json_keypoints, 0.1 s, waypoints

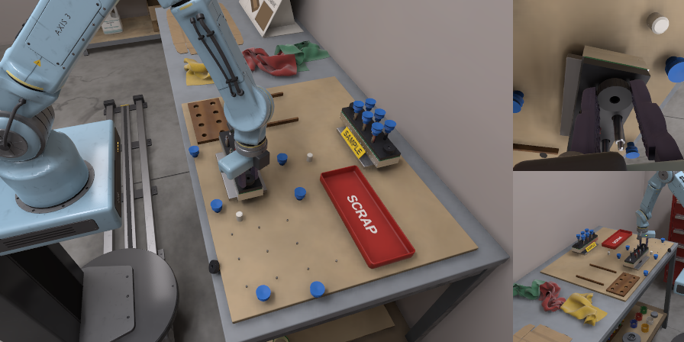R 497 -93 96, 0 0 -100, -90 -43 0, 26. Base. Camera 368 -617 683, 18 66 -73, 96 -27 -2
{"arm": {"points": [496.7, -93.3, 216.0, 517.8, -83.0, 96.1, 476.3, -102.8, 95.9]}, "base": [0.0, 0.0, 0.000]}

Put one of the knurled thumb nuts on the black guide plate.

{"arm": {"points": [497.5, -104.3, 213.0, 515.4, -109.5, 93.0, 480.5, -98.6, 92.9]}, "base": [0.0, 0.4, 0.000]}
